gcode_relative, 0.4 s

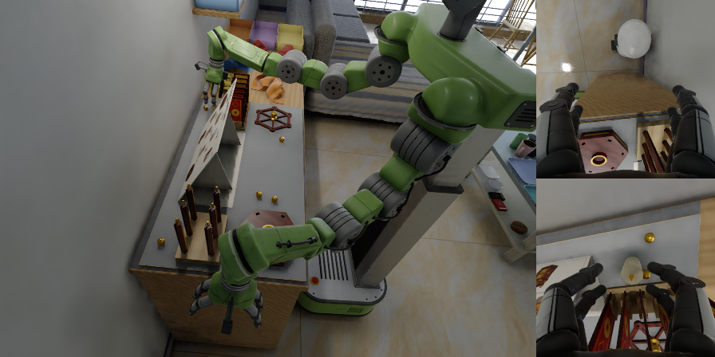R 693 -389 918, 12 6 -99, -18 -98 -8, 61, tips 18 -39 146, 18 38 147, -18 38 147, -18 -38 147. L 518 514 958, 13 5 -99, 99 -8 13, 126, tips 18 74 147, 18 -74 147, -18 -74 147, -18 74 147. Base. Camera 475 736 1645, -4 -68 -74, -100 -3 8

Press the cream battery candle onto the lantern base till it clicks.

T1 G91 G1 X-4.4 Y-6.8 Z-20.9 A0.0 B0.0 C0.0 S61.3
